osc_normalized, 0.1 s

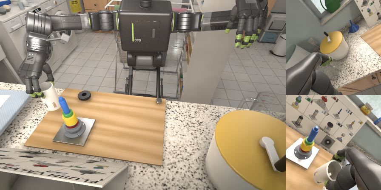R 562 -355 148, 0 0 -100, 99 -17 0, 50, tips 15 15 124, 23 79 125, 6 80 125, -10 42 56, -22 42 51. L 430 318 306, 0 0 -100, -100 0 0, 96, tips 15 12 123, 21 -106 124, 4 -106 125, -13 -107 122, -28 -104 102. Camera 1012 11 555, -73 -1 -68, -3 100 1

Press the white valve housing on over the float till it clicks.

[0.027, 0.033, 0.131, 0.000, 0.000, 0.000, 0.27, 0.000, 0.000, 0.000, 0.000, 0.000, 0.000, 0.000, 0.000, 0.000, 0.000, 0.000, 0.000, 0.000, 0.000, 0.000, 0.000, 0.000, 0.000, 0.000, 0.000, 0.000, -1.00, 0.000, 0.000, 0.000, 0.000, 0.000, 0.000, 0.000, 0.000, 0.000, 0.000, 0.000, 0.000, 0.000, 0.000, 0.000]
